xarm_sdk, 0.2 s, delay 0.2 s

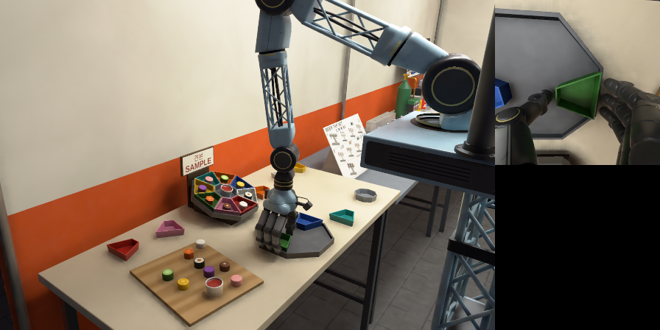R 461 125 39, 0 3 -100, -3 100 3, 90, tips 0 -58 176, 30 55 178, 0 56 178, -30 56 178. Camera -190 1100 717, 59 -73 -34, -77 -64 1
arm.set_servo_cartesian([461.4, 125.0, 38.8, 178.3, -0.2, -178.3])
arm.set_gripper_position(501)
arm.move_thumb(0.0, -57.6, 175.7)
arm.move_index(30.3, 55.4, 177.9)
arm.move_middle(0.0, 55.5, 177.8)
arm.move_ring(-30.3, 55.8, 177.8)

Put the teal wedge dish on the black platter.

arm.set_servo_cartesian([460.6, 118.8, 72.7, 178.3, -0.2, -178.3])
arm.set_gripper_position(511)
arm.move_thumb(0.0, -59.6, 175.8)
arm.move_index(30.3, 57.4, 177.9)
arm.move_middle(0.0, 56.5, 177.8)
arm.move_ring(-30.3, 56.7, 177.8)
